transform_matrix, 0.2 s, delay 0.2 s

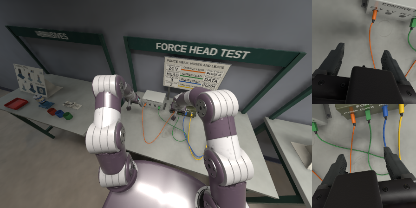R 527 11 1028, 35 0 -94, 0 -100 0, 80. L 524 342 1027, 37 1 -93, 0 -100 -1, 80. Base. Camera 18 24 1643, 65 19 -73, 29 -96 0
right matrix: 0.936 -0.001 0.351 0.527 -0.003 -1.000 0.004 0.011 0.351 -0.005 -0.936 1.028; gripper: 0.080
left matrix: 0.928 0.000 0.372 0.524 -0.002 -1.000 0.006 0.342 0.372 -0.006 -0.928 1.027; gripper: 0.080
base: 0.000 0.000 0.000

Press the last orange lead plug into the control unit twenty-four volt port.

right matrix: 0.940 -0.003 0.341 0.526 -0.003 -1.000 0.000 0.011 0.341 -0.001 -0.940 1.027
left matrix: 0.932 0.000 0.363 0.523 -0.002 -1.000 0.005 0.342 0.363 -0.006 -0.932 1.026
